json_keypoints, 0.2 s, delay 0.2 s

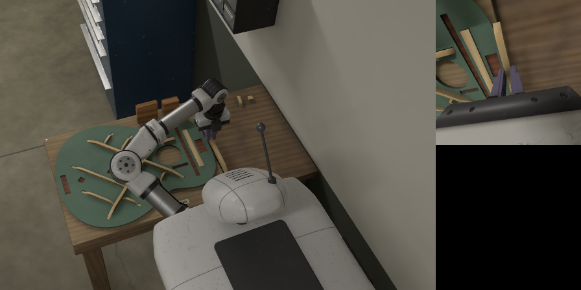R 643 -142 48, 0 0 -100, -2 -100 0, 11. Base. Camera -342 364 1404, 54 -30 -78, -40 -91 7
{"arm": {"points": [642.5, -142.1, 167.6, 643.0, -126.9, 47.6, 642.4, -157.6, 47.7]}, "base": [0.0, 0.0, 0.000]}

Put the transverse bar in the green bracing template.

{"arm": {"points": [669.6, -77.5, 166.7, 670.0, -67.6, 46.7, 669.7, -87.6, 46.8]}}
